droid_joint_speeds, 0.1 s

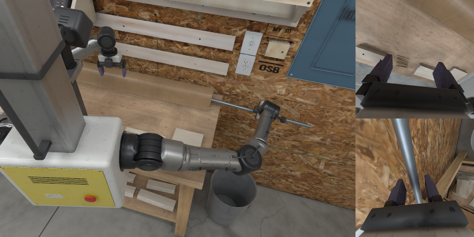R joints 12 70 1 63 79 -53 -103, 491 -777 22, 66 -12 -74, -71 23 -67, 44. L joints 89 9 -64 87 87 -115 78, 508 -17 228, 0 0 -100, 0 -100 0, 94. Torso joints 279. Base. Camera -399 -304 882, 69 -2 -72, 1 -100 5

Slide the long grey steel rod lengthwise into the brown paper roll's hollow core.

[0.60, -0.11, -0.12, -0.78, 0.11, -0.17, -0.78, 0.73, 0.00, 0.00, 0.00, 0.01, 0.00, 0.00, 0.00, 0.00, 0.000, 0.000, 0.000, 0.00]
